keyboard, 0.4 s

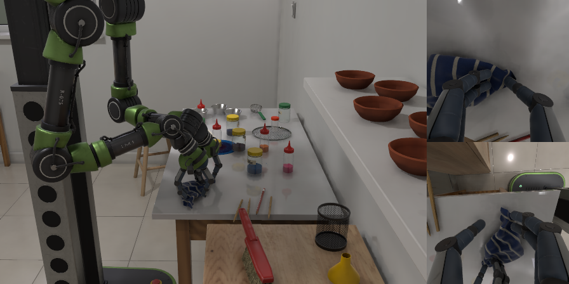R -68 675 1258, 0 100 1, -100 0 -1, 43, tips 0 -30 146, 12 30 146, -12 30 147. L -27 710 1425, 0 100 -1, 81 0 58, 21, tips 0 20 146, 12 -19 146, -12 -19 146. Base. Camera 728, 0 37 93, 100 1 0

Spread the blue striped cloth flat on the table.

L> f2 w1 thumb 0 1 0 middle 0 0 1
